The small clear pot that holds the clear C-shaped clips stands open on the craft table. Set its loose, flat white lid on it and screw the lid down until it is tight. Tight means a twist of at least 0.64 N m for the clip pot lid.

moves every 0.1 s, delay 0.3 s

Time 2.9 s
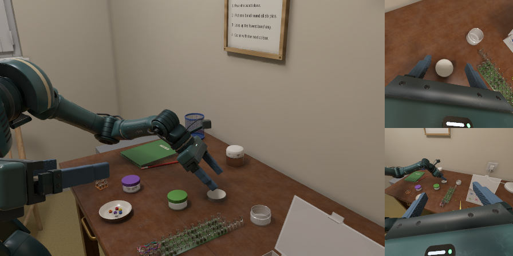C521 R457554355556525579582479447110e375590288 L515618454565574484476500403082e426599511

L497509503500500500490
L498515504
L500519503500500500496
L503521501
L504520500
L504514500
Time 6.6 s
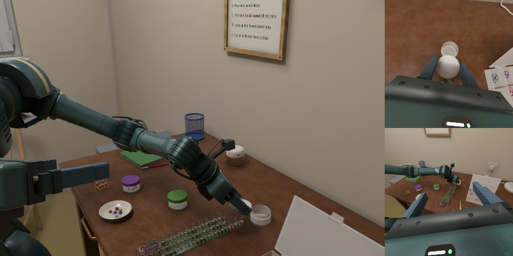C521 R457554355557525579582479447110e375590288 L529619424565574517525500403054e451590476

hold
L502501500500500499500
L504501501501500497500e502496502
L509501502501500495500e505490505
L514500504502500493500e506486505
L515501503502500492500e506486504
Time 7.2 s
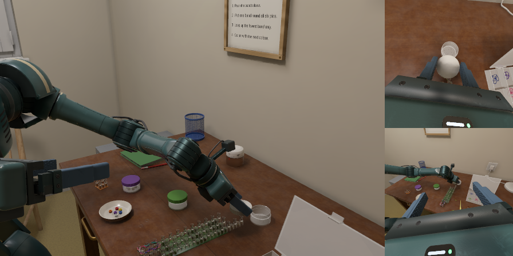C521 R457554355556525579582479447110e375590288 L529619424566573517525500403054e451591476

L516501503502500492500e506485503
L515502503502500493500e506485501
L513503504501500494500e506486500
L511505503501500495500e504491499
L510506503e503495497
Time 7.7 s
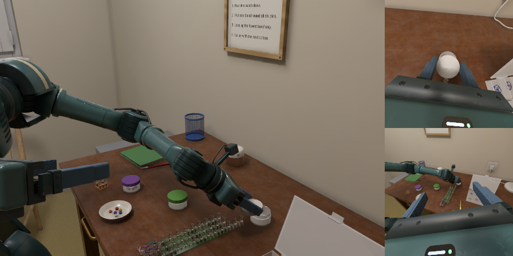C521 R457554355556525579582479447110e375590288 L537620426575563520525500403054e454584478

L507504501e502496497
L504501501e502494499
Le502494500
L501500501
L501501501499500503500e503493499
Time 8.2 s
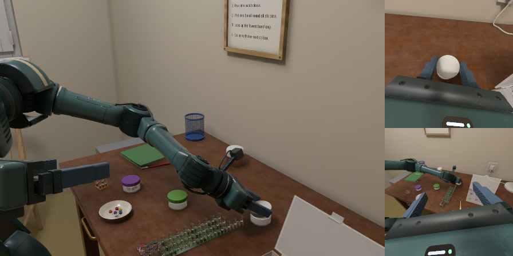C521 R457554355556525579582479447110e375590288 L543622427579558521525500403054e456579477

L502502500498500507500e504488498
L502502500497500510500
L501503500497500512500
L501504501497500510500
L501503500498500507500
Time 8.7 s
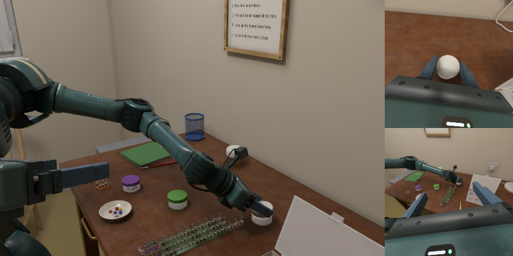C521 R457554355556525579582479447110e375590288 L543622427574564519525500403054e458575476

L500503500499500504500e501496498
L499503499
hold
hold
L499505500
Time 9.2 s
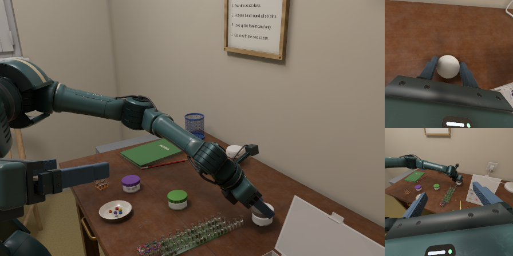C521 R457554355556525579582479447110e375590288 L544623427565574517526500403054e459572474

L499507500500501501500
L499509500500504501500
L499510499500509501500
L499510499500519501500
L499510498500529502500
L499511498500535502500
L498511498500537501500
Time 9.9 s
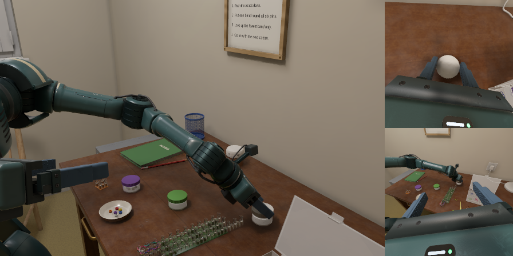C521 R456554355557525579582479447110e375590288 L544623427567573513519500402054e458572476

L498511498501534501500e495493519
L498511499502531502500
L498511499502529501500
L498511500501528501500
L498510501502527501500
